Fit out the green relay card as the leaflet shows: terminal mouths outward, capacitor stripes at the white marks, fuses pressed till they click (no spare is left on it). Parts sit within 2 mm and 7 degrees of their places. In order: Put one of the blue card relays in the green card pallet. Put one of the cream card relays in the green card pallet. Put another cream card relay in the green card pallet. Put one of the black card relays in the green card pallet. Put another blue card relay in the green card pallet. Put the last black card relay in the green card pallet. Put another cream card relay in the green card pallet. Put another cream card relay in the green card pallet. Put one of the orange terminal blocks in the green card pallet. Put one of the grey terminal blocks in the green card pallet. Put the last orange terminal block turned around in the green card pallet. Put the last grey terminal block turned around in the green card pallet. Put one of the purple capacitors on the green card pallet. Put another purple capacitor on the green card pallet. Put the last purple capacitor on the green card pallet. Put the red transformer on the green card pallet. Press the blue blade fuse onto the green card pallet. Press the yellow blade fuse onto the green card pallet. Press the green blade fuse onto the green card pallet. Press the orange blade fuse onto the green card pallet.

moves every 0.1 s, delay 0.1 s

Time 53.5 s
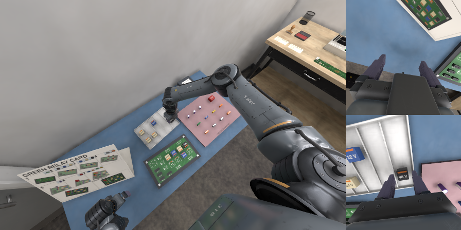C564 R497712343500600500572500570046e550592330 L434698219500600500567500574094e485647146

R499510499
R500509500
R500507500
R500504500500500501500
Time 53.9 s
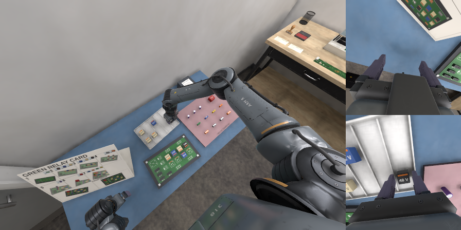C564 R497716343500600500572500570046e548595329 L434698219500600500567500574094e485647146

hold
hold
R500501500500500500475
hold
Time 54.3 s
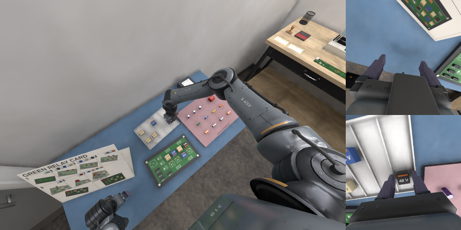C564 R497716343500600500572500569046e549595329 L434698219500600500567500574094e485647146

hold
hold
hold
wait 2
R499501499
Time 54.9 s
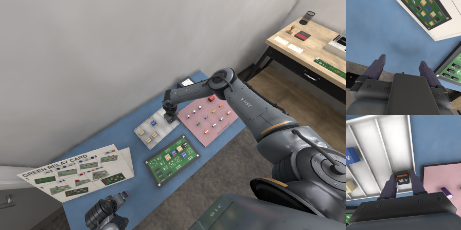C564 R497716343500600500572500570030e549595329 L434698220500600500567500574094e485647146

hold
hold
R499495499
R499486498
R500473496
